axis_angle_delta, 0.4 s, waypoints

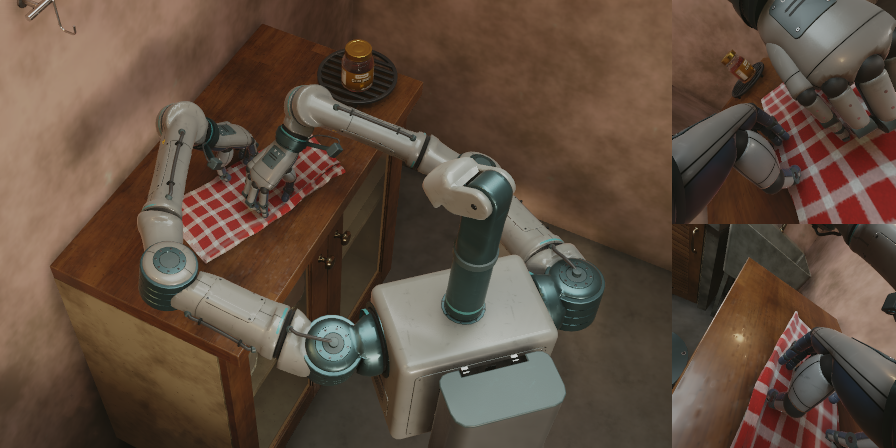R 499 205 916, 0 0 -100, -43 90 0, 40, tips 15 20 122, 21 75 123, 4 75 123, -12 76 119, -27 77 107. L 606 254 916, 0 0 -100, -43 90 0, 41, tips 14 -20 122, 21 -75 123, 4 -75 122, -13 -75 119, -28 -77 107. Camera -656 421 2358, 59 -18 -79, -27 -96 1

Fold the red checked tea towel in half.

right position: 0.0 0.0 -0.2; rotation: -0.64 0.75 -0.16 0.1; gripper: 2.9; thumb: 0.0 0.5 0.0; index: 0.0 -0.7 0.0; middle: 0.0 -0.6 0.0; ring: 0.0 -0.5 0.0; little: 0.0 -0.5 0.0
left position: 0.1 0.0 -0.2; rotation: -0.08 0.96 -0.26 0.1; gripper: 3.2; thumb: 0.0 -0.5 0.0; index: 0.0 0.4 0.0; middle: 0.0 0.4 0.0; ring: 0.0 0.5 0.0; little: 0.0 0.6 0.0
